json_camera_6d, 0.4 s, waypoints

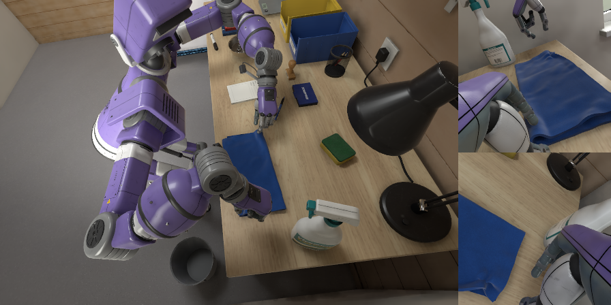R 50 154 585, -15 62 77, 99 12 9, 17, tips 15 24 125, 15 69 125, 6 44 74, -10 41 66. L 102 -94 792, -14 67 73, -17 -74 65, 17, tips 15 -24 125, 15 -69 125, 6 -43 74, -10 -40 66. Camera 672, -10 -52 -85
{"right": {"position": [0.050, 0.154, 0.585], "rotation": [0.034, -0.778, 0.628, 0.989, 0.118, 0.094], "gripper": 0.017, "thumb": [0.015, 0.024, 0.125], "index": [0.015, 0.069, 0.125], "middle": [0.006, 0.044, 0.074], "ring": [-0.010, 0.041, 0.066]}, "left": {"position": [0.102, -0.094, 0.792], "rotation": [-0.975, 0.030, -0.220, -0.169, -0.742, 0.649], "gripper": 0.017, "thumb": [0.015, -0.024, 0.125], "index": [0.015, -0.069, 0.125], "middle": [0.006, -0.043, 0.074], "ring": [-0.010, -0.040, 0.066]}}

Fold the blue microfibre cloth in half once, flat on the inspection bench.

{"right": {"position": [0.050, 0.154, 0.586], "rotation": [0.034, -0.777, 0.628, 0.988, 0.119, 0.094], "gripper": 0.017, "thumb": [0.015, 0.024, 0.125], "index": [0.015, 0.069, 0.125], "middle": [0.006, 0.044, 0.074], "ring": [-0.010, 0.041, 0.066]}, "left": {"position": [0.102, -0.093, 0.793], "rotation": [-0.978, 0.032, -0.206, -0.164, -0.727, 0.666], "gripper": 0.017, "thumb": [0.015, -0.024, 0.125], "index": [0.015, -0.069, 0.125], "middle": [0.006, -0.044, 0.075], "ring": [-0.010, -0.040, 0.067]}}
